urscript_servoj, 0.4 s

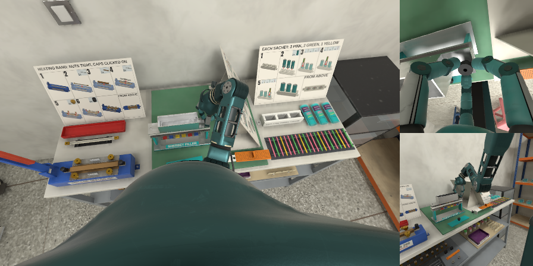R joints 23 24 98 42 -102 130, 503 -91 163, -2 10 -100, -71 -70 -5, 22, tips 0 -20 151, 16 9 151, -17 10 151. Torso joints 748. Base. Head -7 62. Camera 94 -9 823, 47 -6 -88, -12 -99 0
servoj([0.4061, 0.4118, 1.7046, 0.7338, -1.7787, 2.2705])
rq_move(217)
set_thumb([0.000, -0.020, 0.151])
set_index([0.016, 0.009, 0.151])
set_middle([-0.017, 0.010, 0.151])
set_torso([0.748])
set_base([0.000, 0.000, 0.0000])
set_head([-0.1215, 1.0818])

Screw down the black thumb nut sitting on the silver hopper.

servoj([0.3900, 0.3432, 1.8129, 0.5974, -1.6368, 2.5201])
rq_move(251)
set_thumb([0.000, 0.000, 0.141])
set_index([-0.009, -0.005, 0.135])
set_middle([0.009, -0.005, 0.134])
set_base([0.000, 0.000, 0.0002])
